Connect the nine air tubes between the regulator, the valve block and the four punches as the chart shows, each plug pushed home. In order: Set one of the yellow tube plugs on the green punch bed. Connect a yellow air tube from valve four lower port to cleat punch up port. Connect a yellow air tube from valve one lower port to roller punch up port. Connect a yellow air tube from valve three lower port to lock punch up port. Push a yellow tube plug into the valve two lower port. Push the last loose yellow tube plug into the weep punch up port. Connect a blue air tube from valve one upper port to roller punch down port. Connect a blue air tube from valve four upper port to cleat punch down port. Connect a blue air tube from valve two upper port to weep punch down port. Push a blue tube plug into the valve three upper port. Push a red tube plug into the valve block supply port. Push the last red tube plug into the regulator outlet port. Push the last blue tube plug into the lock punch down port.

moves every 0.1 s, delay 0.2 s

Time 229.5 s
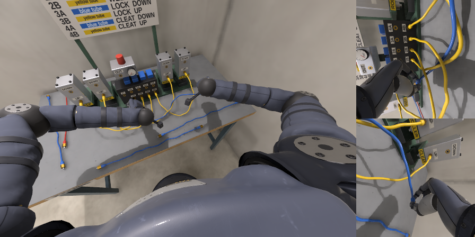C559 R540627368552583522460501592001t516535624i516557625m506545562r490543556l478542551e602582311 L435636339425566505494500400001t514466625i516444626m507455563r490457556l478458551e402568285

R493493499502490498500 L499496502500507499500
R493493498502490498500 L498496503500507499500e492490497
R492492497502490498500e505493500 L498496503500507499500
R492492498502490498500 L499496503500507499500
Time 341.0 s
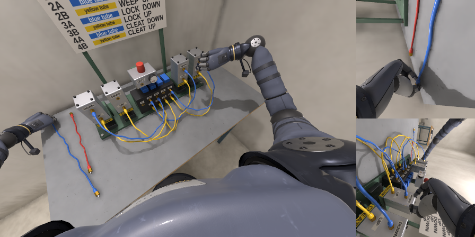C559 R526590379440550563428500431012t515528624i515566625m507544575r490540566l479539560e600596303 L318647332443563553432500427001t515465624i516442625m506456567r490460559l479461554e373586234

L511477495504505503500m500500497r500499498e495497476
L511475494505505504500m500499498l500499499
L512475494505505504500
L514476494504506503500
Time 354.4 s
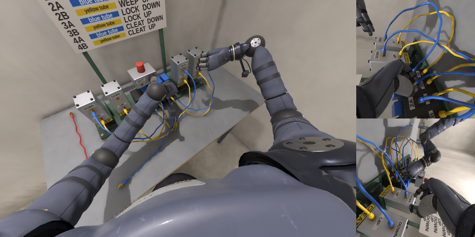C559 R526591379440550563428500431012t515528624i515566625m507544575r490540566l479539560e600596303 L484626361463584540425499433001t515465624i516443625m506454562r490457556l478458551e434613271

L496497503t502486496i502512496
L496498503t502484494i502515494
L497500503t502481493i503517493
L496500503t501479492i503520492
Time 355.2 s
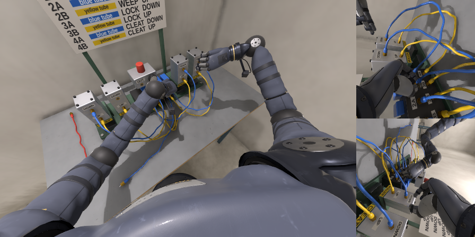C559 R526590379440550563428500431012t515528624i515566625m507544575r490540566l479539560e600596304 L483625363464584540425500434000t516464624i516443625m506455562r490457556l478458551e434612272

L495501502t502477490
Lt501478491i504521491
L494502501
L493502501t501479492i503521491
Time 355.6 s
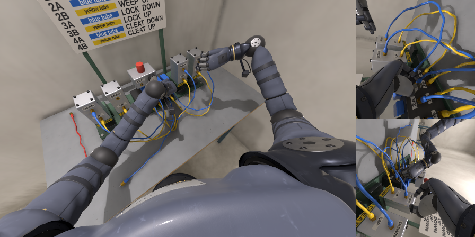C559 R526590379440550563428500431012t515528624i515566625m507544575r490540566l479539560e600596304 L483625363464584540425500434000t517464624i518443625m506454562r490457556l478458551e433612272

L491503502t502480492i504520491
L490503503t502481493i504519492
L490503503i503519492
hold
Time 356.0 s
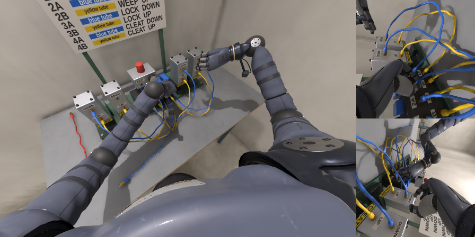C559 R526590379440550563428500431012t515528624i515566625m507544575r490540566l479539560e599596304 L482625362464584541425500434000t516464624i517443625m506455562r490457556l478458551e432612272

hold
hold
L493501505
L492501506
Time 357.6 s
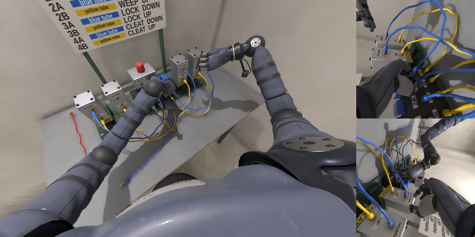C558 R526590379440550563428500431012t515528624i515566625m507544575r490540566l479539560e599596304 L481625364464584540425500434001t518464624i518443625m506455562r490457556l478458551e432611274

hold
hold
L489503508
L488503508t501480492i503517492
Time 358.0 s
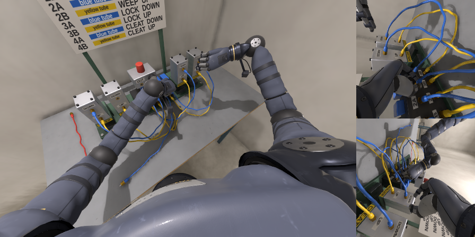C558 R526590379440550563428500431012t515528624i515566625m507544575r490540566l479539560e599596304 L482625364465584540425500434001t516465624i517444625m506455562r490457556l478458551e432611274

L488504508t500481493i502516493
L488504509t500482493
Lt500479492i501519492
L488504508501499501500t500477491i502520491
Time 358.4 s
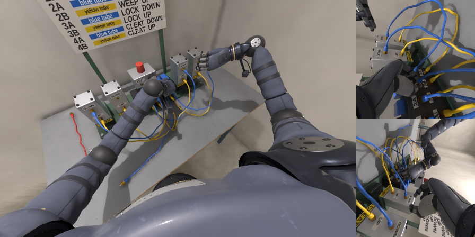C558 R526590379440550563428500431012t515528624i515566625m507544575r490540566l479539560e599596304 L481625365465584540425500434001t518465624i518444625m506455562r490457556l478458551e432611274

Lt499476490i499521490
Li495521489
Lt499476490
hold
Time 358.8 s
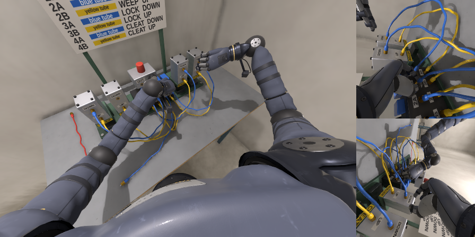C558 R526590379440550563428500431012t515528624i515566625m507544575r490540566l479539560e600596304 L481625365465584541424500434000t519464624i521443625m506455562r490457556l478458551e432611273

L490502507
L492501506
L494501505
L496501504
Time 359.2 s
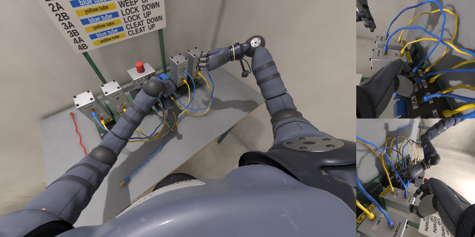C558 R526590379440550563428500431012t515528624i515566625m507544575r490540566l479539560e599596304 L482625364465584541424500435001t516465624i516444624m506455562r490457556l478458551e432611273

L497501503
L498501502
R500500501 L500501501
L501501500
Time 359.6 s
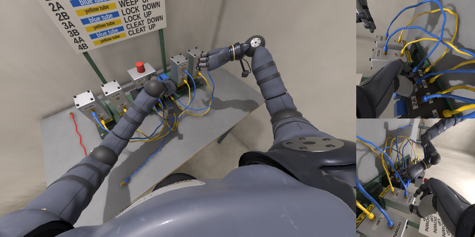C558 R526590379440550563428500431012t515528624i515566625m507544575r490540566l479539560e600596304 L482625364464584541425500434001t516465624i516445624m506455562r490457556l478458551e433611273

L502500499
L502500498
Lt503481493i503515494
Lt503480493i503516494
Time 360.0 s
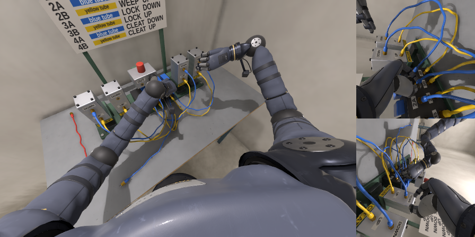C559 R526590379440550563428500431012t515528624i515566625m507544575r490540566l479539560e600596303 L483625363464584541425500434001t515465624i516444624m506455562r490457556l478458551e434612272

Lt503478491i503518492
Lt504477491i503521491
Lt504479492i504519492
L503500498i503518492
L504500496t504480493i503517493
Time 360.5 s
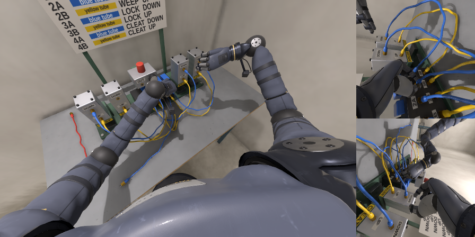C559 R526590379440550563428500431012t515528624i515566625m507544575r490540566l479539560e600596303 L483625363464584541425500434001t515465624i516444625m506455562r490457556l478458551e434612272

L504501496t504481493i503516493
R500500499 L504501496t504482494
Lt504485495i501514494
R500500500 Lt505485495
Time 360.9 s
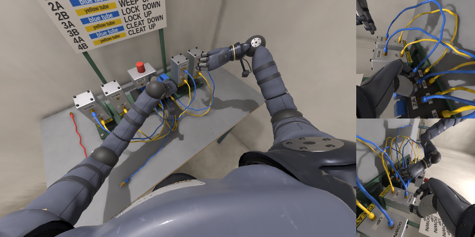C559 R526590379440550563428500431012t515528624i515566625m507544575r490540566l479539560e600596303 L483625363463584541425500434000t515464624i518445625m506455562r490457556l478458551e434612272

Li502512495
Lt505491497i501507497m500501501
Lt501498499i500500501m500501502r500501502l500501502
Lt501498499m500501503
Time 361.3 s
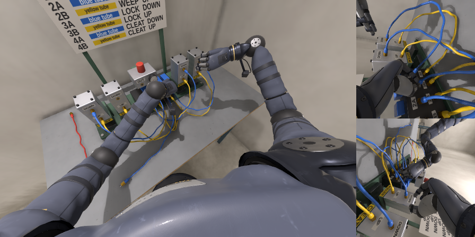C559 R526590379440550563428500431012t515528624i515566625m507544575r490540566l479539560e600596303 L484624362464583541425500434000t514460623i517449623m506455562r490457556l478458551e434612272

Lt501500500i500498501m500501504r500502503l500500502
Lt501506501i499492501m500500504r500501504l501500503
Lt501510502i498487502m500500508l501502506
Lt501511501i498489501r501502504
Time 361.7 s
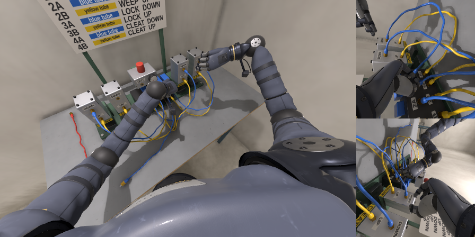C559 R526590379440550563428500431012t515528624i515566625m507544575r490540566l479539560e600596303 L484624362464584541425500434000t514461623i517448624m507456566r490458558l478459553e434612272

Lt502508501m500500505r500502504
Lt501503500r500501503l500500502
hold
Lt500499500r500499501
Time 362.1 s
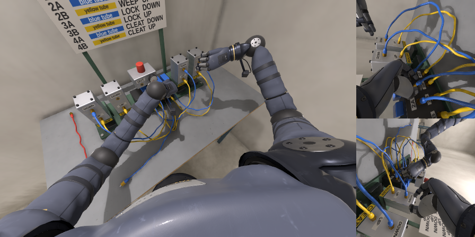C559 R526591379440550563428500431012t515528624i515566625m507544575r490540566l479539560e600596303 L484625362464584541425500434011t515472624i515436625m507456574r490461563l479461558e434612272

Lr500499501
hold
L499501500502501502500
L498501499504503503500
L498501499505504504500
L498501500505504504500
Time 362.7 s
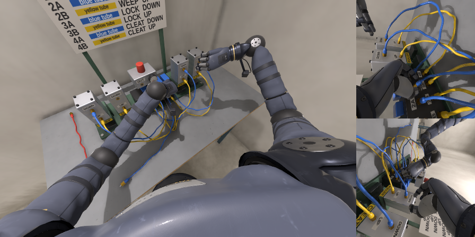C559 R526590379440550563428500431012t515528624i515566625m507544575r490540566l479539560e600596303 L484625362463583542425500434011t515472624i515435625m507456574r490460566l479461560e434612272

L499500500503503503500
hold
L500500500
hold
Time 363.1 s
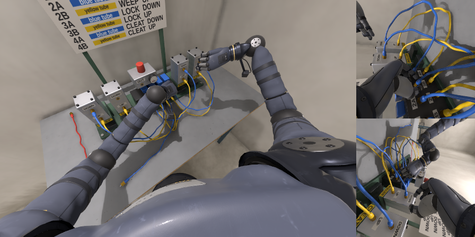C559 R526590379440550563428500431012t515528624i515566625m507544575r490540566l479539560e600596303 L483626362461578549421500438011t515472624i515435625m507456574r490460566l479461560e432613270

hold
L500501501
L499502502
L499502501
hold
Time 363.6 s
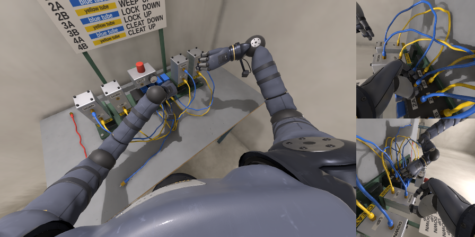C559 R526590379440550563428500431012t515528624i515566625m507544575r490540566l479539560e600596303 L483626362461578549421499438011t515472624i515435625m507456574r490460566l479461560e432613270

L500500500
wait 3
Lt499495500i500504500
hold
Li501504500
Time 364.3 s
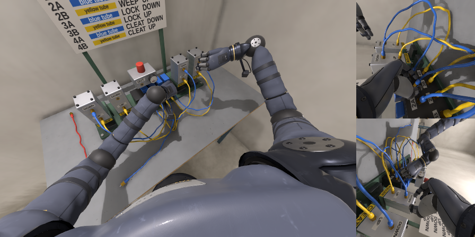C559 R526590379440550563428500431012t515528624i515566625m507544575r490540566l479539560e600596303 L483626363461578549421499438011t515472624i515435625m507456574r490460566l479461560e431613270

Lt500496500i500505500
Lt500498500i500501500
Lt501490497i501508497m500500498r500500499l500500499
Lt502482493i503516493m500500497r500500497l501500497
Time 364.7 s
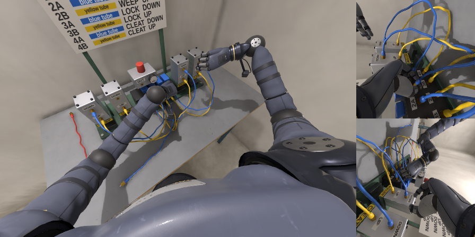C559 R526590379440550563428500431012t515528624i515566625m507544575r490540566l479539560e600596303 L483626363461578549421499438004t515468625i516440625m507456574r490460566l479461560e431613270

Lt502481493i503516493m500500497
Lt501487496i502510497m500500497r500500497l501499497
Lt501488496m500500497r500500497l501500498
Lm500500497l500500498
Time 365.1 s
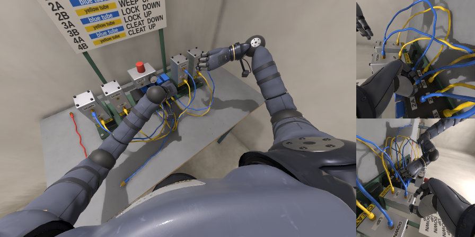C559 R526590379440550563428500431012t515528624i515566625m507544575r490540566l479539560e600596303 L483626363461578549421499438001t515465624i516443624m507456571r490460563l479461557e432613270

Lm500500497r500500497l500500498
hold
Lm500500497r500499497l500499498
hold
Lm500500497r500499498l500499498
hold
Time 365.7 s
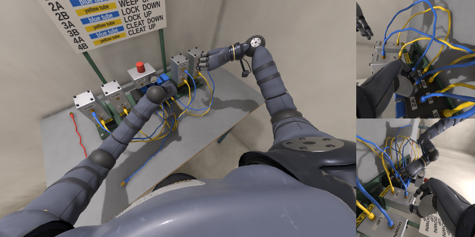C559 R526590379440550563428500431012t515528624i515566625m507544575r490540566l479539560e600596303 L483626363461578549421499438002t515466624i517442625m507456566r490459558l479460553e431613270

hold
L501498500t501487496i501511496m500499499r499499499l500499499
L500497500
L499498501
L497499502501500500500
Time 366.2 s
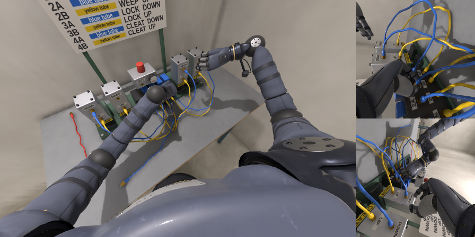C559 R526590379440550563428500431012t515528624i515566625m507544575r490540566l479539560e600596303 L483626363461578549421499438002t515466624i516442625m507455564r490458557l478459551e432613270

L495500502t502485495i502512495r500499500
L494500503t502483494i503515494
Lt502480493i503518493
Lt502476490i504521490
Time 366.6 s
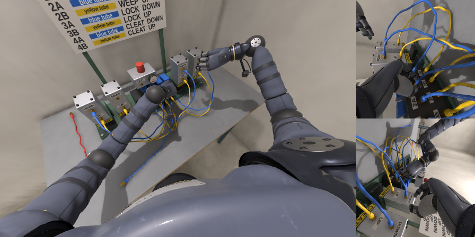C559 R526590379440550563428500431012t515528624i515566625m507544575r490540566l479539560e600596304 L482626363461578550421500439002t516465624i516443625m507455563r490458556l478458551e431613270

Lt502473488i504524488
L495501503t503471487i506527487
hold
L493501504i505526487
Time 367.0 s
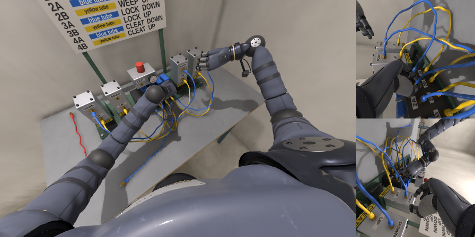C559 R526590379440550563428500431012t515528624i515566625m507544575r490540566l479539560e600596304 L482626363462578550421500439001t516465624i516443624m507455563r490457556l478458551e430613270

L491501506t502473488i505525488
L490501507t502474489i505524489
L489501508t501475489i504523489
Lt501476490i504522490
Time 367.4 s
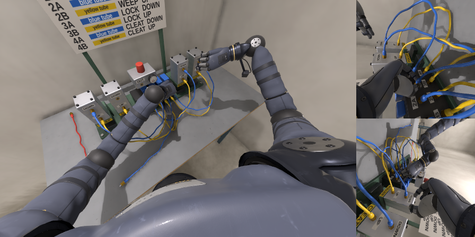C558 R526590379440550563428500431012t515528624i515566625m507544575r490540566l479539560e599596304 L482626364462578550421500439001t516464624i516443625m507455563r490457556l478458551e430613271

hold
hold
L492503506t501476490
L493503504
L495502503
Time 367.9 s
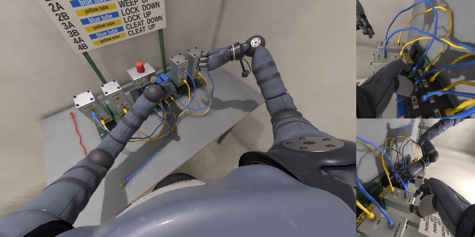C558 R526590379440550563428500431012t515528624i515566625m507544575r490540566l479539560e599596304 L481625364462578550420500439001t517465624i518443625m507455563r490457556l478458551e429613271

L497501502
L498501501
L500500500
R500500500 L502500499
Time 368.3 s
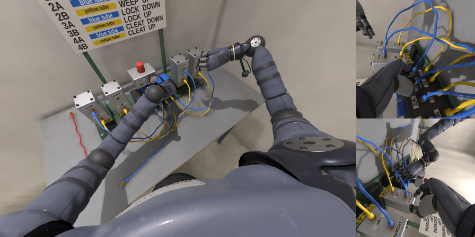C559 R526590379440550563428500431012t515528624i515566625m507544575r490540566l479539560e600596304 L482625363462578550421500439001t517465624i517443625m507455563r490457556l478458551e430613271

L503500498t501480492i502518492m500500499
L504500497t501487496i501511496r500499499
L505499496t502485495i502513495
Lt503482494i503516494
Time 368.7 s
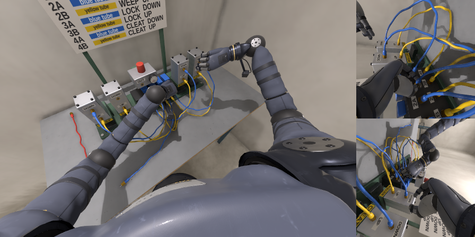C559 R526591379440550563428500431012t515528624i515566625m507544575r490540566l479539560e600596303 L483625363461578550421500438001t516465624i516443625m507455563r490457556l478458551e432613270

Lt504480492i503518492
Lt504478491i503519491
Lt504477491i504520491
Lt505477490
L502499499t505476490i504521491
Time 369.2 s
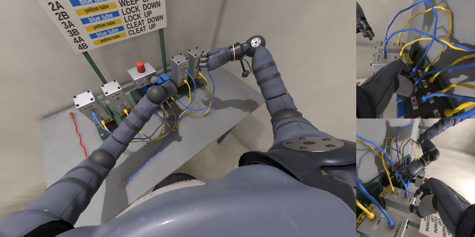C559 R526591379440550563428500431012t515528624i515566625m507544575r490540566l479539560e600596303 L483625362461577550421500438001t515465624i516443624m507455562r490457556l478458551e432613270

L500499501
L498499502
R500500500 L497500503
L498500501t502484495i502513495
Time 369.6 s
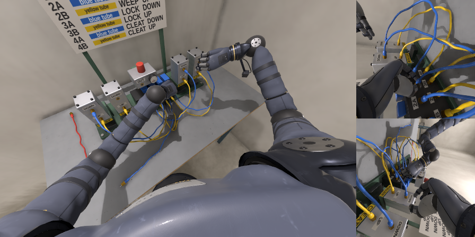C559 R526590379440550563428500431012t515528624i515566625m507544575r490540566l479539560e600596303 L483625363461578550421500438001t516465624i516443625m507455562r490457556l478458551e432613270

L499500500t502483494i502514494
L500500500t502481493i502517493
Lt503479491i503518492
hold
